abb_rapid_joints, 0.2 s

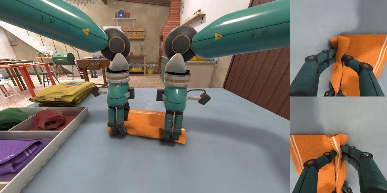R joints 82 40 -79 95 -98 79 81, 444 -75 25, -2 1 -100, -99 16 2, 8, tips 0 -13 144, 12 12 145, -12 13 145. L joints 94 38 -95 88 -86 68 58, 469 73 25, -2 1 -100, 99 -16 -2, 6, tips 0 11 144, 12 -12 145, -12 -12 145. Torso joints 481. Base. Head 0 24. Camera 201 0 250, 91 0 -41, 0 -100 0
T_ROB_R: MoveAbsJ [82.0,40.5,-79.1,95.0,-97.9,79.2,80.6], vmax, fine, tool0;
T_ROB_R: g_MoveTo 8.2;
T_ROB_R: Set_thumb [0.0,-12.7,143.9];
T_ROB_R: Set_index [11.5,12.4,145.4];
T_ROB_R: Set_middle [-11.5,12.7,145.5];
T_ROB_L: MoveAbsJ [93.8,38.4,-94.9,88.0,-86.4,68.4,58.5], vmax, fine, tool0;
T_ROB_L: g_MoveTo 5.6;
T_ROB_L: Set_thumb [0.0,11.1,143.9];
T_ROB_L: Set_index [11.5,-11.7,145.4];
T_ROB_L: Set_middle [-11.5,-11.7,145.2];
Set_torso [481.3];
Set_base [0.0,0.0,0.0];
Set_head [0.0,24.2];

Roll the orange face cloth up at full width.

T_ROB_R: MoveAbsJ [82.0,41.1,-79.7,98.1,-100.4,78.9,84.2], vmax, fine, tool0;
T_ROB_R: g_MoveTo 25.0;
T_ROB_R: Set_thumb [0.0,-22.7,145.0];
T_ROB_R: Set_index [11.5,21.4,146.4];
T_ROB_R: Set_middle [-11.5,20.7,146.5];
T_ROB_L: MoveAbsJ [94.0,39.8,-95.4,91.9,-89.1,66.6,61.8], vmax, fine, tool0;
T_ROB_L: g_MoveTo 24.7;
T_ROB_L: Set_thumb [0.0,22.1,144.9];
T_ROB_L: Set_index [11.5,-21.7,146.4];
T_ROB_L: Set_middle [-11.5,-21.7,146.2];
Set_base [0.0,-0.1,0.0];
